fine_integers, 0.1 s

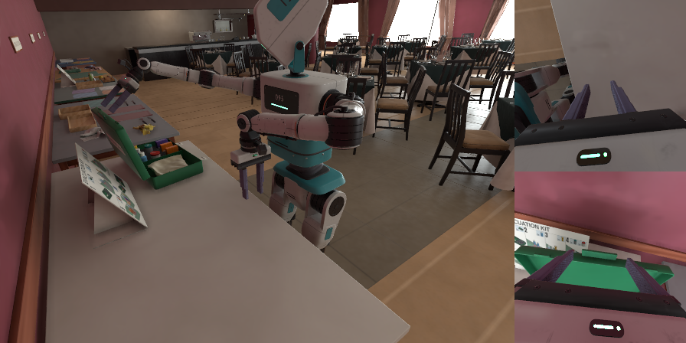R 661 -624 1177, 79 5 -61, 7 -100 1, 128. L 377 134 977, 0 0 -100, 100 -1 0, 50. Base. Camera 820 818 1500, -49 -73 -48, -82 58 -3
66088,-62436,117706,-27972,-1099,-13675,12769,37690,13353,97665,22364,22039,-18,4999,0,0,0

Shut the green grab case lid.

66126,-62428,117664,-27980,-1083,-13628,12784,37703,13364,97661,22361,22041,-22,4999,2,0,3
